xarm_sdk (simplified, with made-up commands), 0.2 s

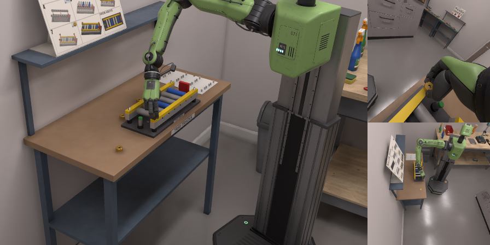R 376 -389 88, -4 11 -99, 79 61 3, 17, tips 5 27 123, 21 57 125, 5 62 125, -10 44 55. Base. Camera 1485 796 964, -64 -59 -49, -70 71 5
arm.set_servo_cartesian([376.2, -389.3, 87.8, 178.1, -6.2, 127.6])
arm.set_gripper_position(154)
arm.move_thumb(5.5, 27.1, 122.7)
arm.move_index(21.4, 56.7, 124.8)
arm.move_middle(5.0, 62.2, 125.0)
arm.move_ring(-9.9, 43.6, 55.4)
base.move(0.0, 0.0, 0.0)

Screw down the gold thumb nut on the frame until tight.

arm.set_servo_cartesian([378.7, -392.4, 89.1, 178.1, -9.4, 121.1])
arm.set_gripper_position(6)
arm.move_thumb(24.3, 64.0, 106.9)
arm.move_index(19.8, 39.6, 117.1)
arm.move_middle(5.6, 43.0, 115.0)
arm.move_ring(-9.9, 43.7, 55.4)
